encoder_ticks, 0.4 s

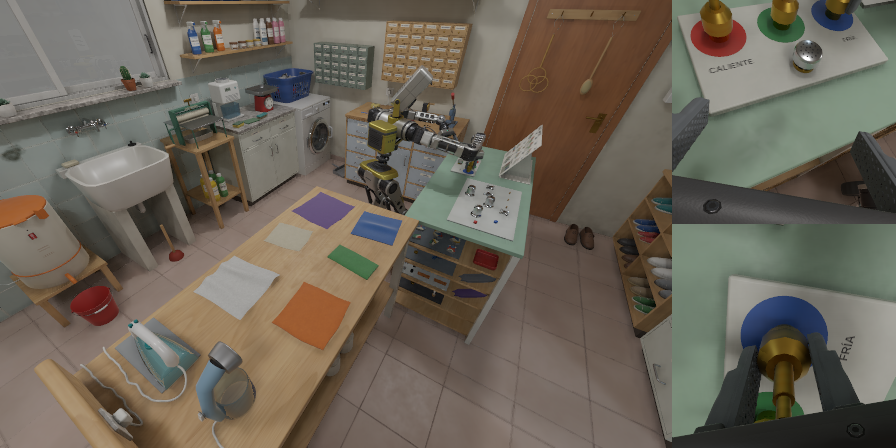R joints 70 72 -73 100 -96 89 160, 420 -390 898, 0 0 -100, -73 68 0, 37. L joints 84 5 -92 56 -49 54 116, 519 -142 952, -11 -77 -63, -99 14 0, 110. Torso joints 389. Base. Camera -1332 -1322 1797, 44 64 -63, 83 -56 1
2845,2871,1223,3182,953,3066,3864,37,3002,2105,1006,2682,1487,2667,3366,110,389,0,0,2048

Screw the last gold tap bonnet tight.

2843,2870,1222,3183,952,3063,3860,52,3003,2105,1006,2683,1487,2667,3367,110,389,0,0,2048
